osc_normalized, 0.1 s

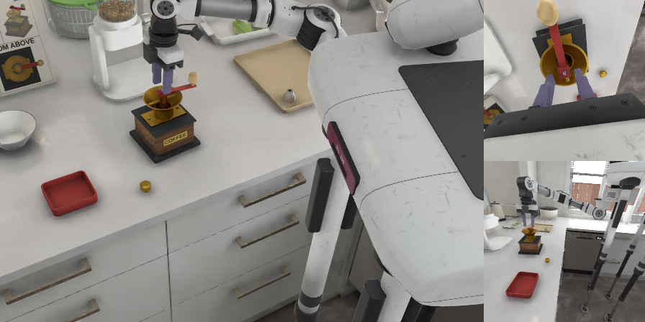R 623 435 188, -4 7 -100, -90 -43 0, 38. Camera -622 502 1116, 71 -16 -69, -18 -98 5

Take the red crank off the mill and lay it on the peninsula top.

[-0.003, 0.007, -0.040, 0.000, 0.000, 0.000, 0.32]
